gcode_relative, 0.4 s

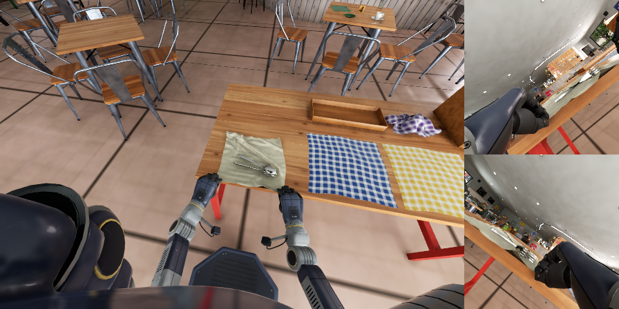R 413 -120 8, 75 16 -64, 63 13 77, 0, tips 15 42 125, 21 53 126, 4 53 127, -13 48 122, -28 49 109. L 413 136 9, 75 -16 -64, -62 14 -77, 0, tips 14 -40 126, 21 -51 126, 3 -52 127, -13 -48 122, -28 -48 110. Base. Head 12 54. Camera 101 14 660, 57 12 -81, 20 -98 0

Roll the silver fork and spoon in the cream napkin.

T1 G91 G1 X-0.5 Y-0.1 Z1.8 A0.0 B-0.2 C0.0 S0.0
T1 M100 (thumb) 0.4 4.3 -2.9
T1 M100 (index) -0.6 -4.8 -2.0
T1 M100 (middle) 0.6 -5.0 -1.8
T1 M100 (ring) 0.8 -1.2 -0.6
T2 G91 G1 X-0.1 Y0.2 Z1.9
T2 M100 (thumb) 0.3 -4.0 -1.9
T2 M100 (index) -0.5 2.3 -1.2
T2 M100 (middle) 0.4 2.9 0.1
